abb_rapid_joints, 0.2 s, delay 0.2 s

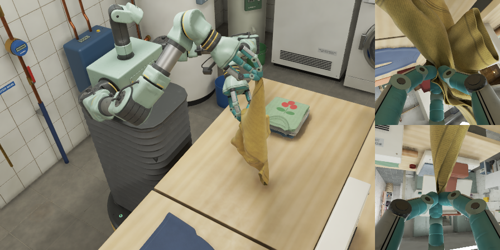R joints 117 20 -62 77 110 -111 13, 622 -65 1284, 73 27 -63, 0 92 39, 0, tips 0 -6 147, 6 5 146, -7 1 147. L joints 89 33 -66 119 -138 81 108, 542 1 1045, 56 -58 -59, 72 70 0, 3, tips 0 8 148, 8 -5 148, -8 -6 149. Torso joints 254. Base. Camera 1013 -897 1900, -47 59 -65, 83 56 -9
T_ROB_R: MoveAbsJ [116.5,19.8,-61.9,76.8,109.8,-111.0,13.0], vmax, fine, tool0;
T_ROB_R: g_MoveTo 0.0;
T_ROB_R: Set_thumb [0.0,-6.1,147.3];
T_ROB_R: Set_index [6.5,4.9,146.1];
T_ROB_R: Set_middle [-6.9,1.1,147.2];
T_ROB_L: MoveAbsJ [88.6,33.3,-66.2,118.6,-137.8,81.2,108.2], vmax, fine, tool0;
T_ROB_L: g_MoveTo 2.6;
T_ROB_L: Set_thumb [0.0,8.4,148.3];
T_ROB_L: Set_index [7.8,-5.0,148.4];
T_ROB_L: Set_middle [-8.1,-6.3,148.8];
Set_torso [254.1];
Set_base [0.0,0.0,0.0];

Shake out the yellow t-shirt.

T_ROB_R: MoveAbsJ [116.4,19.9,-61.9,77.0,109.7,-110.9,13.1], vmax, fine, tool0;
T_ROB_R: g_MoveTo 34.7;
T_ROB_R: Set_thumb [0.0,20.6,128.8];
T_ROB_R: Set_index [-22.7,-13.0,120.6];
T_ROB_R: Set_middle [25.3,-14.7,118.6];
T_ROB_L: MoveAbsJ [87.6,32.6,-67.1,117.4,-137.5,78.3,107.5], vmax, fine, tool0;
T_ROB_L: g_MoveTo 0.0;
T_ROB_L: Set_thumb [0.0,-3.9,142.3];
T_ROB_L: Set_index [-5.2,3.0,139.9];
T_ROB_L: Set_middle [6.7,4.4,139.7];
Set_torso [255.1];
Set_base [0.0,-0.1,0.0];
